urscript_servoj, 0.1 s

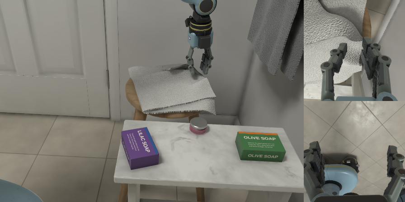R joints 51 0 49 0 -92 0, 628 -241 579, -1 0 -100, 0 -100 0, 104. L joints -18 64 39 93 -49 -88, 124 813 504, 0 11 -99, 50 86 9, 28. Torso joints 261. Camera 645 97 955, -60 58 -56, 68 73 4
servoj([0.8923, -0.0003, 0.8604, -0.0024, -1.6089, -0.0001]) # right
rq_move(0) # right
servoj([-0.3083, 1.1137, 0.6745, 1.6308, -0.8485, -1.5328]) # left
rq_move(186) # left
set_torso([0.261])

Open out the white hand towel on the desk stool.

servoj([0.8927, -0.0007, 0.8592, -0.0033, -1.6082, 0.0002]) # right
servoj([-0.3723, 1.1392, 0.7260, 1.6739, -0.8313, -1.5046]) # left
